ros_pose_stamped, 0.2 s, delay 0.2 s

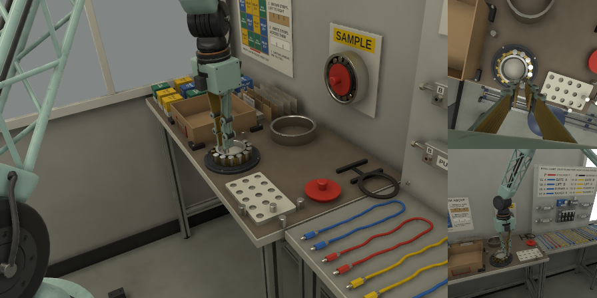R 555 522 99, 1 -1 -100, 18 -98 2, 16. Camera 197 -420 646, 30 81 -50, 91 -40 -11
pose: {position: {x: 0.5547, y: 0.5219, z: 0.0988}, orientation: {x: 0.996, y: 0.088, z: 0.002, w: 0.008}}
gripper: {position: 0.0162}

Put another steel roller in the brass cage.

pose: {position: {x: 0.5333, y: 0.5727, z: 0.0937}, orientation: {x: 0.996, y: 0.089, z: 0.001, w: -0.001}}
gripper: {position: 0.0087}
